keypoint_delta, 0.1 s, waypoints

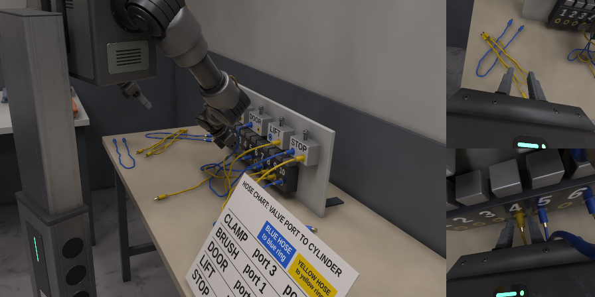R 83 621 1516, 60 76 27, 41 0 -91, 30. L -299 492 1699, 62 77 17, 27 0 -96, 30. Base. Camera 687, 1 37 93, 100 -3 0

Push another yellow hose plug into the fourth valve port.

R501500499499500501499500501 L500500500500500500500500500 B499500500
